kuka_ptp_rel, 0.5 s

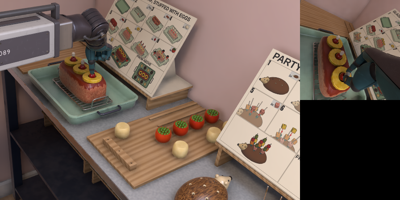R joints -15 89 29 25 -61 -46, 594 230 133, 0 0 -100, 59 80 0, 0, tips 17 38 122, 17 59 122, 7 33 70, -8 28 64, -17 31 56. Torso joints 704. Base. Camera 82 -802 731, 51 69 -52, 84 -53 12

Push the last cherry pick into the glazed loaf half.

PTP_REL {A1 -0.08, A2 0.47, A3 -0.5, A4 -0.15, A5 -0.39, A6 0.31}
SET_thumb({thumb_x -3.5, thumb_y -13.1, thumb_z 6.7})
SET_index({index_x -2.5, index_y 12.2, index_z 4.3})
SET_middle({middle_x 0.0, middle_y -0.2, middle_z 3.9})
SET_ring({ring_x -0.8, ring_y 0.9, ring_z 1.8})
SET_little({little_x -0.7, little_y -0.1, little_z 3.1})
